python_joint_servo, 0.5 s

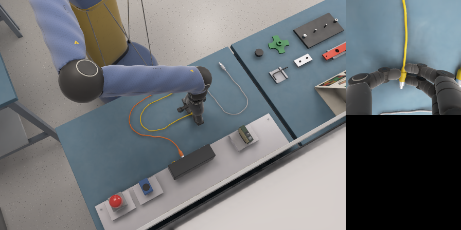R joints 96 27 -124 96 -58 1 2, 767 -141 7, 0 0 -100, -92 39 0, 6, tips 0 -16 158, 15 11 159, -15 14 160. Torso joints 806. Camera 1003 -560 1274, -22 26 -94, 74 67 1
arm.servo_j([1.670, 0.466, -2.164, 1.683, -1.013, 0.023, 0.028])
arm.gripper.move(0.006)
arm.move_thumb(0.000, -0.016, 0.158)
arm.move_index(0.015, 0.011, 0.159)
arm.move_middle(-0.015, 0.014, 0.160)
torso.move(0.806)

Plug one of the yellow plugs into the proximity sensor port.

arm.servo_j([1.758, 0.640, -2.153, 1.926, -0.986, -0.231, 0.247])
arm.gripper.move(0.000)
arm.move_thumb(0.000, 0.000, 0.149)
arm.move_index(0.015, -0.002, 0.152)
arm.move_middle(-0.015, 0.000, 0.152)
torso.move(0.805)
